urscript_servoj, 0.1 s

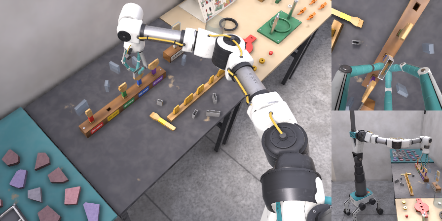R joints 68 73 -62 70 82 -93 34, 510 -689 151, 0 2 -100, 78 -63 -2, 6, tips 0 -12 199, 5 6 197, -4 7 197. Torso joints 370. Base. Camera 307 160 1188, 5 -53 -84, -100 -10 0
servoj([1.1824, 1.2734, -1.0766, 1.2271, 1.4391, -1.6214, 0.5997])
rq_move(246)
set_thumb([0.000, -0.012, 0.199])
set_index([0.005, 0.006, 0.197])
set_middle([-0.004, 0.007, 0.197])
set_torso([0.370])
set_base([0.000, 0.000, 0.0000])

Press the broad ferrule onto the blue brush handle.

servoj([1.1886, 1.2747, -1.0733, 1.2313, 1.4370, -1.6305, 0.6021])
rq_move(234)
set_thumb([0.000, 0.009, 0.191])
set_index([-0.012, -0.010, 0.188])
set_middle([0.012, -0.011, 0.188])
set_base([0.000, 0.000, -0.0002])
